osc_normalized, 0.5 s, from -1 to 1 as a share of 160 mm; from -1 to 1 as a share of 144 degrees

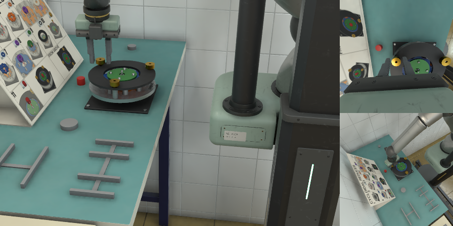R 163 539 94, 7 1 -100, 9 -100 -1, 34. Camera -1028 182 614, 86 12 -49, 14 -99 1

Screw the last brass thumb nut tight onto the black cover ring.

[0.008, 0.001, 0.000, -0.012, 0.023, 0.215, 0.37]
